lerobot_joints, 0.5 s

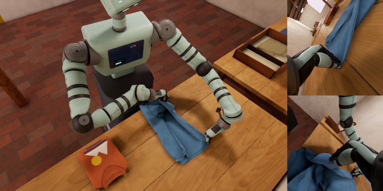R joints 72 31 -84 123 42 -46 54, 293 121 880, 4 30 -95, 13 94 31, 0, tips 10 36 103, 17 34 102, 2 44 106. L joints 49 39 -29 59 116 -85 -60, 579 231 794, 14 -8 -99, -3 100 -9, 0, tips 11 -30 107, 18 -40 105, 2 -39 106. Torso joints 234. Base. Camera 802 -265 1713, -55 29 -78, 46 89 0
{"right_j1.pos": 72.4, "right_j2.pos": 31.3, "right_j3.pos": -84.0, "right_j4.pos": 123.3, "right_j5.pos": 42.3, "right_j6.pos": -45.6, "right_j7.pos": 53.9, "right_grip.pos": 0, "right_thumb_x.pos": 10.1, "right_thumb_y.pos": 36.5, "right_thumb_z.pos": 103.5, "right_index_x.pos": 17.2, "right_index_y.pos": 33.9, "right_index_z.pos": 102.3, "right_middle_x.pos": 2.2, "right_middle_y.pos": 43.6, "right_middle_z.pos": 106.2, "left_j1.pos": 49.4, "left_j2.pos": 39.2, "left_j3.pos": -28.9, "left_j4.pos": 58.6, "left_j5.pos": 116.3, "left_j6.pos": -85.4, "left_j7.pos": -60.4, "left_grip.pos": 0, "left_thumb_x.pos": 11.3, "left_thumb_y.pos": -30.2, "left_thumb_z.pos": 106.5, "left_index_x.pos": 17.8, "left_index_y.pos": -40.2, "left_index_z.pos": 104.9, "left_middle_x.pos": 2.2, "left_middle_y.pos": -39.0, "left_middle_z.pos": 106.0, "t1.pos": 234.0, "forward.pos": 0.0, "left.pos": 0.0, "turn_left.pos": 0.0}

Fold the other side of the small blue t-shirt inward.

{"right_j1.pos": 72.4, "right_j2.pos": 31.3, "right_j3.pos": -84.0, "right_j4.pos": 123.4, "right_j5.pos": 42.3, "right_j6.pos": -45.7, "right_j7.pos": 54.0, "right_grip.pos": 0, "right_thumb_x.pos": 17.0, "right_thumb_y.pos": 65.1, "right_thumb_z.pos": 86.9, "right_index_x.pos": 14.2, "right_index_y.pos": 18.7, "right_index_z.pos": 93.3, "right_middle_x.pos": 4.4, "right_middle_y.pos": 30.2, "right_middle_z.pos": 99.1, "left_j1.pos": 49.3, "left_j2.pos": 39.3, "left_j3.pos": -29.4, "left_j4.pos": 60.0, "left_j5.pos": 114.9, "left_j6.pos": -84.6, "left_j7.pos": -59.7, "left_grip.pos": 0, "left_thumb_x.pos": 17.3, "left_thumb_y.pos": -70.8, "left_thumb_z.pos": 85.6, "left_index_x.pos": 14.4, "left_index_y.pos": -19.5, "left_index_z.pos": 93.1, "left_middle_x.pos": 4.8, "left_middle_y.pos": -27.1, "left_middle_z.pos": 98.5, "t1.pos": 233.7, "forward.pos": 0.0, "left.pos": 0.0, "turn_left.pos": 0.0}
